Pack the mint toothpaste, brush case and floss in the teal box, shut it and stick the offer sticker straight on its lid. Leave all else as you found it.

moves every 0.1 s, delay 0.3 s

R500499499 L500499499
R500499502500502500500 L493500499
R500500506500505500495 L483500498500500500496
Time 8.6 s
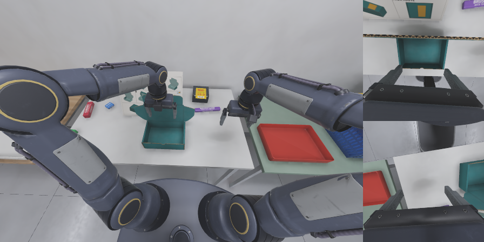C554 R559619330500600500401500511110e580535259 L476622345500600501600500490110e437535284

R500500512500508500500 L468500498
R501500516500510500496 L457500497
R500501518500512500500 L452501496
R500502519500513500497 L450501496500500500496
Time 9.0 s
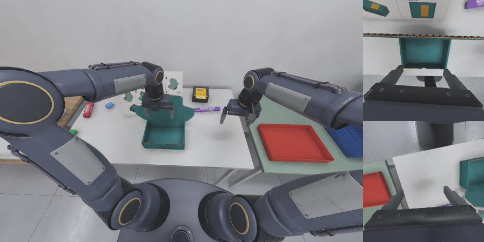C554 R559619332499600500401499516105e579535260 L471622345500600500599500490106e435535283

R500503519501513500500 L451501497
R500503518501513500496 L451501497500500500497
R499503519500513500500 L451501496
R498503520500513500497 L451502496
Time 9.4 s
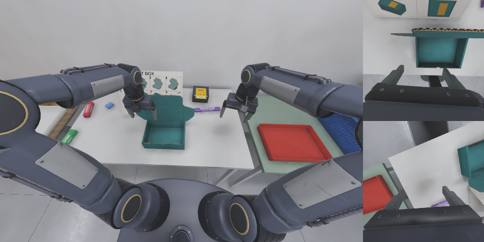C554 R560620340499600500406500533099e579536268 L451623344501600500599499490102e429534276

R498504520500512500500 L451503497
R498504520501512500496 L451502497500500501495
R498504520501513500500 L450502497
R498504521501513500497 L448503497
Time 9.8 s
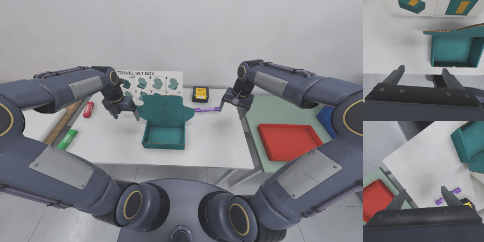C554 R559621349499600500414500551092e577539276 L430624343501600500599499490099e425535272

R498505522500513500500 L449505498
R499506522500512500496 L453505498500500500495
R498506522500513500500 L452506497
R497506522501513500497 L450507496
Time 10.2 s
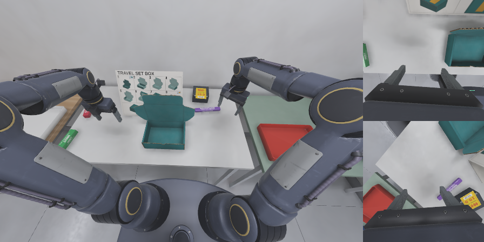C554 R558624358499600500425499566085e575541284 L409625342501600500599499490094e423535272

R496508522501512500500 L451509496
R496511522500512500496 L452510495500500501496
R495513523500513500500 L452511496
R495513523501513500497 L453512496501499501497
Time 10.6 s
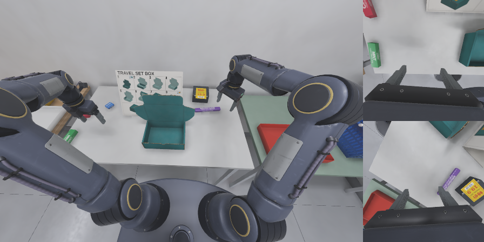C554 R557626368500600500438500579078e571546293 L388628342501600500599499490089e421537277

R494514524501513500500 L452514496
R493516523500512500496 L453515496
R493518524500513500500 L453516496
R494518524501513500497 L455516497500500500495
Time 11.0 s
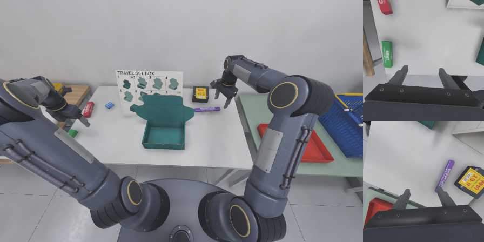C554 R555632378500600500454500589071e567552302 L368634340501600500600499490082e416542285

R494518523501512500500 L458516498
R493520523500513500500 L458517497
R493519522500512500500 L461516497
R494517519501510500496 L464515497
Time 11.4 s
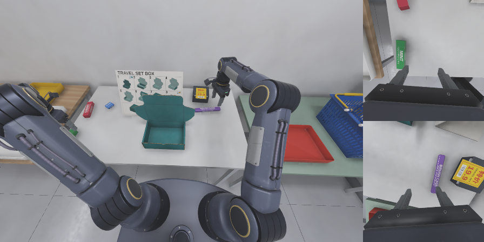C554 R552640389500600500472500596064e562561312 L348641339501600500600499490077e407552293

R495514515501508500500 L471512498
R496510510501506500500 L479508498501500501503
R498506506 L488504499
R500502502500501500500
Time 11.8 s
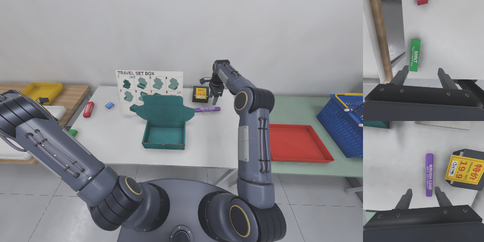C554 R549648398500600500488500599060e558574320 L332648338501600500600499490077e396565298

L500499499
L501498499500500500495
hold
L501499499
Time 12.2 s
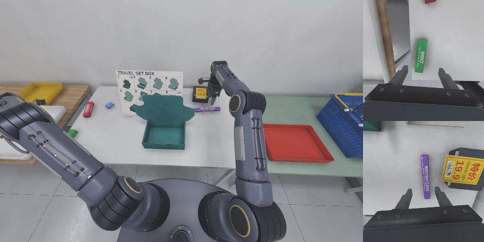C554 R548650401500600500492500600060e556579323 L327650338501600501600499490080e392571299

L501499499500500501505
hold
hold
hold
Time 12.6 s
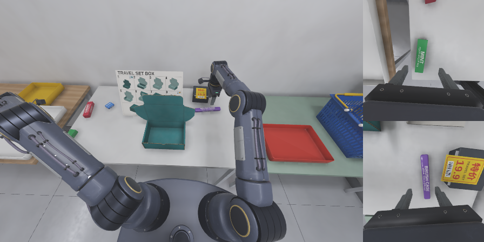C554 R548650401500600500492500600060e555580323 L327650338501600501600499490077e392571299

hold
R501499498
R502499498 L501498498
R502498498
L501498498
hold
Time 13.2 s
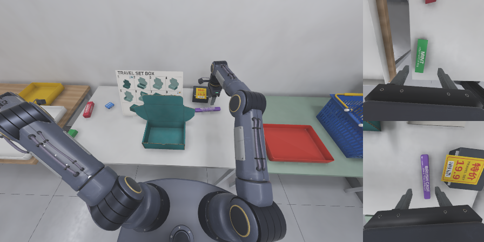C554 R548650401500600500492500600060e555579323 L327650338500600501600500490075e392571299

hold
R500505500 L499504501500501500503
R500512502500501500503 L497511502500501500494
R499520504 L496519503500501500500
R498524504500500500496 L495523504500502500487
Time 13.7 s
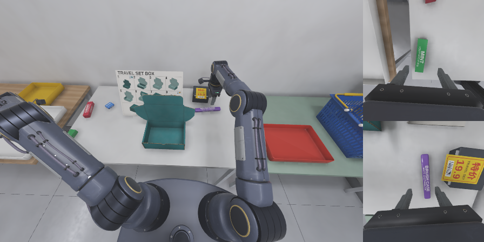C554 R548650400500600500492500600060e556579323 L327650338500600501600500490075e393571299

R498526502501500500500 L496525503500502500500
R499526501 L498526502500502500500
R500527500 L500527501
R500525500 L501526500
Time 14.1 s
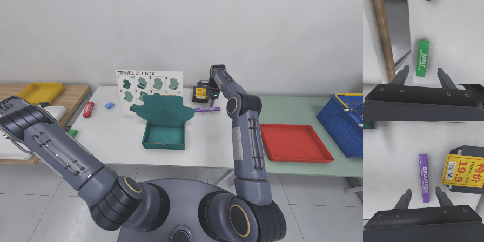C554 R548657402500600500493500600063e555585325 L325657340500600500599500488068e390577301

R501523499 L501522498
R501520498 L500518498
R501515499 L500512499
R501510499 L501509500
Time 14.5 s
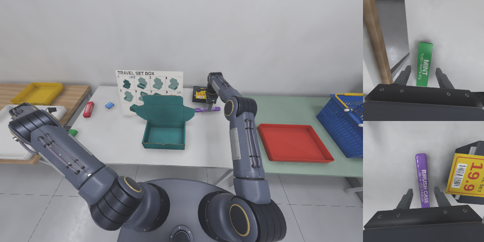C554 R547669403500600500493500600056e554590327 L324669341501600500599499486065e388583303

L501504500
hold
R500499498
R500499498500501500463 L501499499501500500462
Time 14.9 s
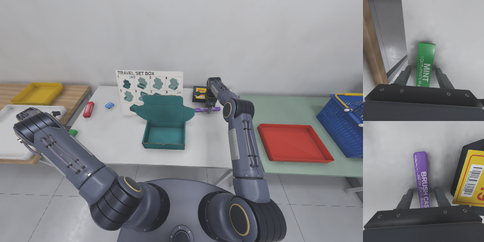C554 R547676403500600500493500600056e554593328 L324675341501600500599499486065e387587303

hold
hold
hold
hold
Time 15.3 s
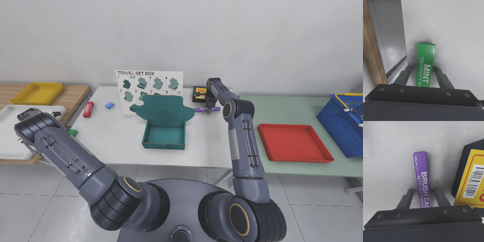C554 R547676403500600501493500600056e554593328 L324676341501600501599499486065e387587303

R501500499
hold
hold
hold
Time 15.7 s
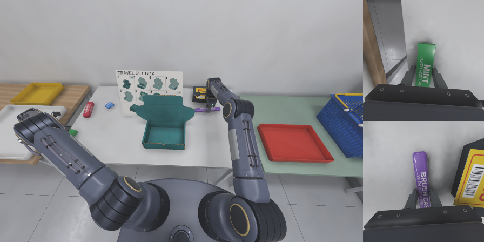C554 R547676403501600500494500600029e554593328 L324676341501600501599499486037e387587303

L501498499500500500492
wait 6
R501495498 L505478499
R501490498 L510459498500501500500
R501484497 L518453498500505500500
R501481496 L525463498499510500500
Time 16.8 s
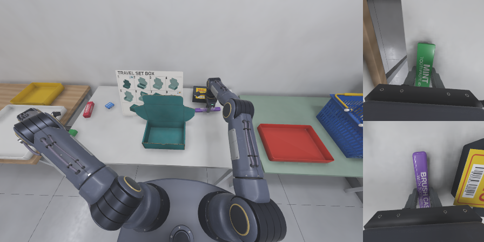C554 R547676403501600500494500600029e554594328 L324676341501600501599499486035e387587303

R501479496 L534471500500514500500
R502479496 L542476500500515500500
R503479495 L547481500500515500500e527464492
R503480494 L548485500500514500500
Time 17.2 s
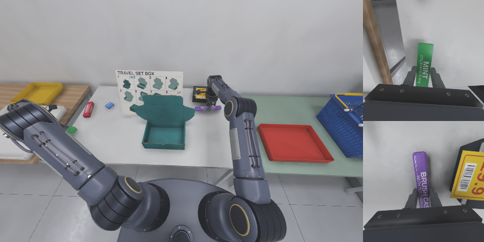C554 R547671402500600501494499600029e555589327 L331660341500600501598500479037e393572301

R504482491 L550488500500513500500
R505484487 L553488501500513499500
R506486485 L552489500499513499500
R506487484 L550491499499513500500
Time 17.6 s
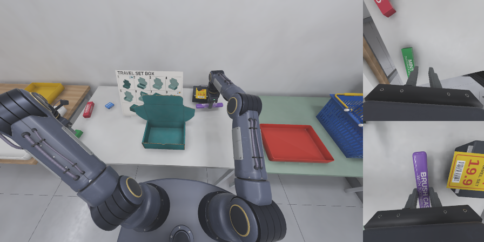C554 R548662401500600500494500600029e555583325 L349652341500600501591500459027e403557296

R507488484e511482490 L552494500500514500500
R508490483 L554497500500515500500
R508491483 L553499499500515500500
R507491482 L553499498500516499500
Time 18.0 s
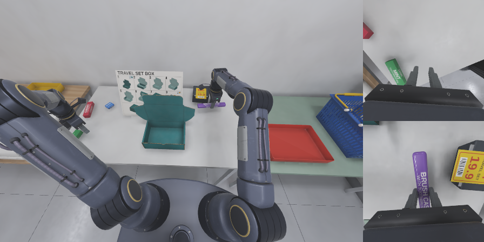C554 R550656395500600501494499600029e558574320 L370648341500600500581500442027e412546290

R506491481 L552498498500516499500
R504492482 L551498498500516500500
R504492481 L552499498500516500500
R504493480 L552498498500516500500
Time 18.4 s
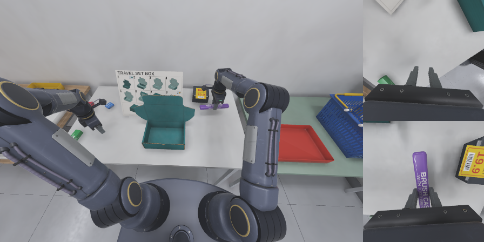C554 R553653388500600501494499600029e562566315 L393647341501600500566500425027e418541284

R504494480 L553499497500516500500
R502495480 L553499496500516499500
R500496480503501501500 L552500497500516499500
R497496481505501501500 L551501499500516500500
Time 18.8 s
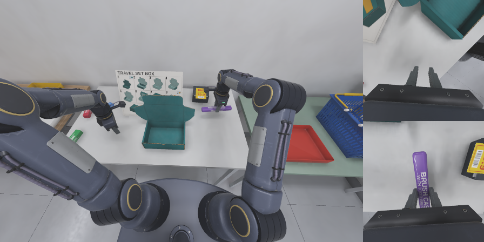C554 R554650381500600501494499600029e564559309 L414647341500600500547500412027e421538281

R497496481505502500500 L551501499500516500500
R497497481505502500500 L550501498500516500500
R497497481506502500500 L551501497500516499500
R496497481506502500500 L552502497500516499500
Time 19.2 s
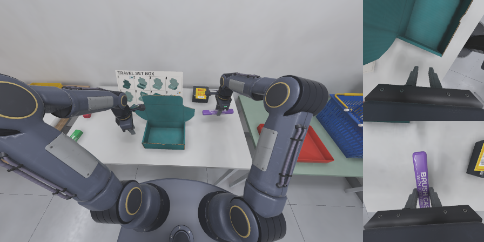C554 R554648373500600505495495600029e566552302 L436647340500600500525500403027e425537282

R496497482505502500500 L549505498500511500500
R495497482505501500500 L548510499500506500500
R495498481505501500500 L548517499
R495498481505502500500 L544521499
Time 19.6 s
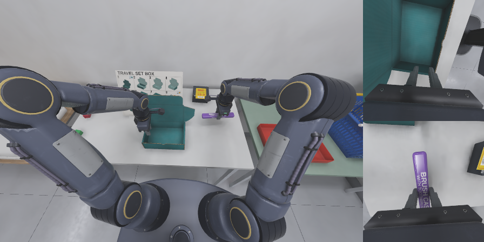C554 R553647366500599513498487599029e566545294 L458648340501600500502500400027e430538288

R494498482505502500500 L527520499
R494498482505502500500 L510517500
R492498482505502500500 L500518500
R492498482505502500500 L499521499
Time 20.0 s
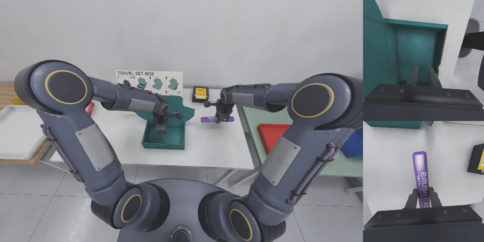C554 R550647358501598520500480598029e565541286 L477655340500600499496499400027e440541299

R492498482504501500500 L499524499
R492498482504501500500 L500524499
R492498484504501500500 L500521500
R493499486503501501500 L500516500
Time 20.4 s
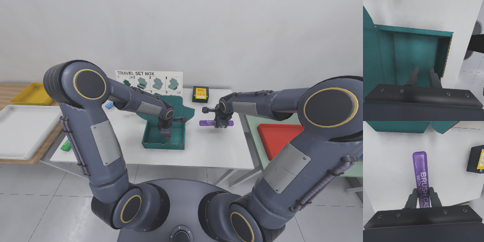C554 R547646351501596527503473596029e564537279 L480663340500600500496500400027e445544305

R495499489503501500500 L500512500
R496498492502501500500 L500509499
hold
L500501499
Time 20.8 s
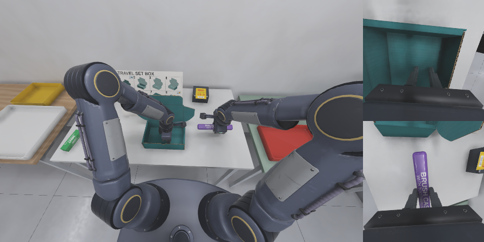C554 R544646345501595533504467594029e562534274 L480672340501600500496500400027e448549311

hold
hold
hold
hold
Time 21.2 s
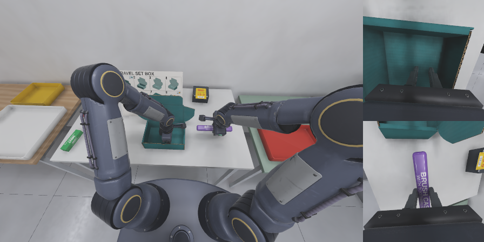C554 R543645343502594534505466594029e562534272 L480675340501600500496500400027e449550312

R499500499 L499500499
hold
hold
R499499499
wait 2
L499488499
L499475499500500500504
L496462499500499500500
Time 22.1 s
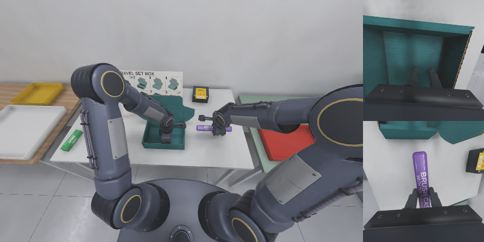C554 R543646343502594534505466594029e561534272 L480675340501600500496500400027e449550312

L491456498500498500505
L479461499500494500500
L466471499500491500503
L457483498500489500500
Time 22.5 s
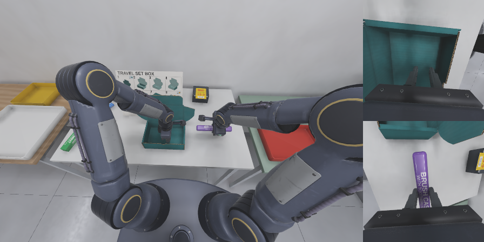C554 R543646343501594534505466594029e561534272 L479666340500600500497500400031e445545306

L452489497500488500503
L451494497499487500500
L449497497499485500503
L450498497500484500500
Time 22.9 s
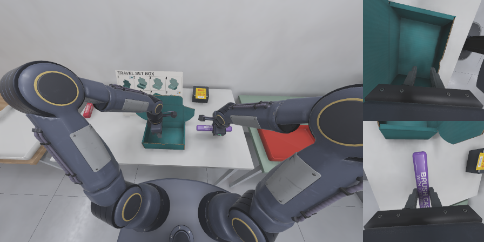C554 R543646343501594534505466594029e561534272 L466653340501600500509500400035e434539294

L449496497500484501503
L449496498500484501500
L449497499500484500503
L449499500500484500500
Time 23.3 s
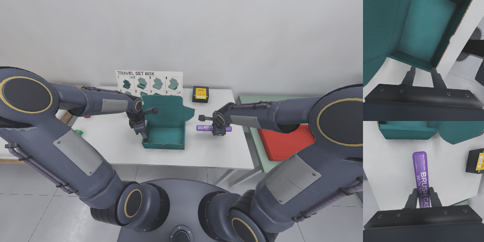C554 R543646343501594534505466594029e562534272 L446651339501600500529499404041e427538286

L451500500500484501503
L450500499500484501500
L450499498500485501503
L449499499500484500500
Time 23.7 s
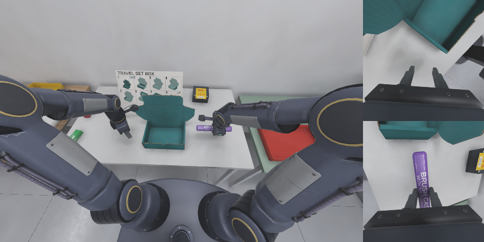C554 R543646343502594534505466594029e562534272 L424650339502600500551499414047e422538282

L451499500500484500503
L450498500500485501500
L448498500501484501503
L449499499501484500500
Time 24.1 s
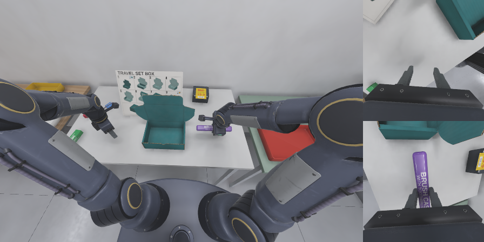C554 R543646343502594534505466594029e562534272 L402650339501600500569499428053e419540283

L451500498500485500500e490513515
L450501499500486501500
L450503500500487501503
L449506500500488501500
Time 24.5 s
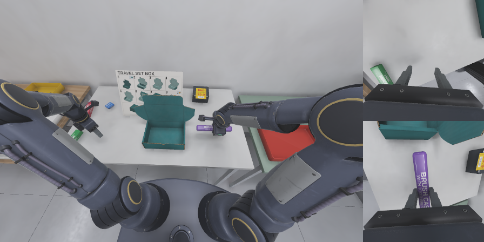C554 R543646343502594534505466594029e562534272 L381650339501600501584499446059e414544287

L450510499500489500500
L452514500500490500500
L455517501501490501503
L461517502501491501500
